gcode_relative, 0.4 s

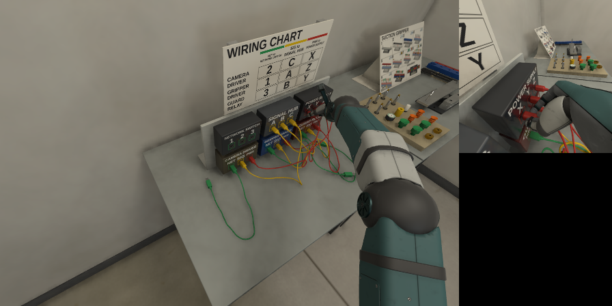R 658 573 162, -4 69 -72, 98 -11 -17, 2, tips 16 35 124, 16 59 125, 7 45 63. Base. Head 53 49. Camera -12 236 697, 40 52 -75, 79 -61 0

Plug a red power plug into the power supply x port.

G91 G1 X-0.9 Y2.3 Z-0.7 A0.0 B0.0 C0.0 S7.6
M100 (thumb) -1.6 -36.6 15.8
M100 (index) -6.4 36.3 17.8
M100 (base) -0.1 0.0 0.0
